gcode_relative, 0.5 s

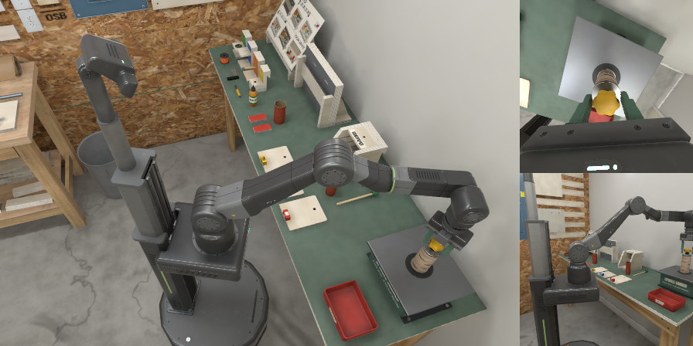R 767 -24 266, 0 0 -100, 79 -61 0, 51. Base. Camera 288 -621 1288, -7 61 -79, 99 13 2

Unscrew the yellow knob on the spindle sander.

G91 G1 X0.0 Y0.4 Z0.1 A-0.1 B-0.4 C11.0 S34.9
